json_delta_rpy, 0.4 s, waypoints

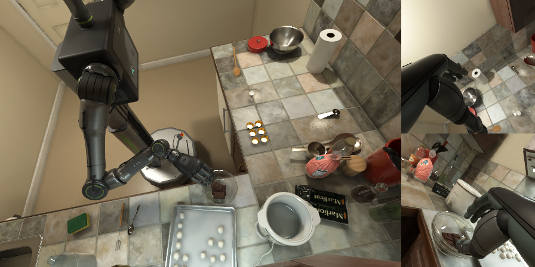R 382 -537 117, 41 -34 -85, 65 -55 53, 50, tips 17 22 148, 25 90 149, 5 90 149, -14 90 145, -32 93 130. L 709 -22 803, 0 0 -100, -100 0 0, 114, tips 18 13 147, 25 -124 148, 5 -124 149, -15 -125 145, -33 -123 122. Camera 421 -823 992, -3 50 -86, 98 -16 -13

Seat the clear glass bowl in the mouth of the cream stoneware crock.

{"right": {"position": {"x": -17.0, "y": 12.8, "z": -10.8}, "rotation": {"roll": -0.3, "pitch": -0.5, "yaw": 0.1}, "thumb": {"thumb_x": 0.1, "thumb_y": -0.2, "thumb_z": 0.0}, "index": {"index_x": 0.2, "index_y": -0.2, "index_z": -0.1}, "middle": {"middle_x": 0.0, "middle_y": 0.8, "middle_z": -0.1}, "ring": {"ring_x": 0.0, "ring_y": -0.3, "ring_z": 0.0}, "little": {"little_x": -0.1, "little_y": 0.1, "little_z": 0.0}}, "left": {"position": {"x": 0.5, "y": -1.1, "z": -0.6}, "rotation": {"roll": 0.0, "pitch": -0.1, "yaw": 0.0}}}
